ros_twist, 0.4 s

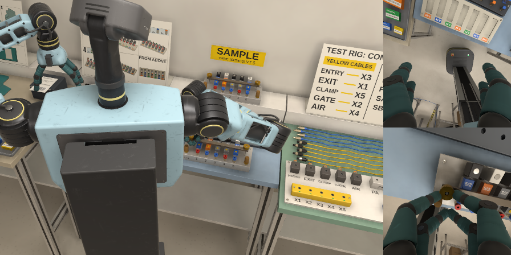R 354 -235 72, -1 0 -100, -9 -100 0, 15, tips 17 -16 130, 19 15 130, -19 6 130, -19 -3 131. L 360 204 341, 0 0 -100, 0 -100 0, 112, tips 19 66 131, 19 -66 131, -19 -66 131, -19 66 131. Base. Camera -620 -89 992, 75 -11 -66, -11 -99 4

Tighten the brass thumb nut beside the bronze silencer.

right_twist: {linear: {x: 0.001, y: 0.004, z: -0.001}, angular: {x: 0.00, y: 0.00, z: -0.12}}
right_gripper: {position: 0.000}
right_thumb: {thumb_x: -0.001, thumb_y: -0.014, thumb_z: 0.010}
right_index: {index_x: -0.003, index_y: 0.016, index_z: 0.016}
right_middle: {middle_x: 0.000, middle_y: 0.016, middle_z: 0.019}
right_ring: {ring_x: 0.000, ring_y: -0.016, ring_z: 0.021}
left_twist: {linear: {x: -0.001, y: 0.001, z: 0.000}, angular: {x: 0.00, y: 0.00, z: 0.00}}
left_gripper: {position: 0.112}
left_thumb: {thumb_x: 0.000, thumb_y: 0.000, thumb_z: 0.000}
left_index: {index_x: 0.000, index_y: 0.000, index_z: 0.000}
left_middle: {middle_x: 0.000, middle_y: 0.000, middle_z: 0.000}
left_ring: {ring_x: 0.000, ring_y: 0.000, ring_z: 0.000}
cmd_vel: {linear: {x: 0.000, y: 0.000}, angular: {z: 0.000}}
